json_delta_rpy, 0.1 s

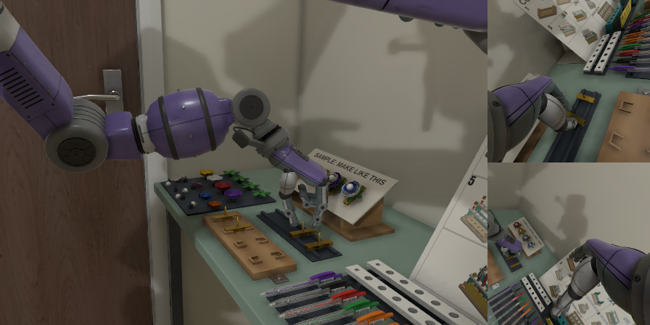R 493 -163 372, 0 0 -100, 95 30 0, 96, tips 15 -12 123, 21 106 124, 4 106 125, -13 107 122. L 552 85 34, 0 -1 -100, -73 69 -1, 7, tips 16 -31 124, 16 -62 125, 6 -44 74, -10 -41 66. Base. Camera 83 -458 339, 51 82 -27, 85 -53 1

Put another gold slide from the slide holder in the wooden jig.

{"left": {"position": {"x": 0.2, "y": -0.1, "z": -1.0}, "grip": 0.08}}
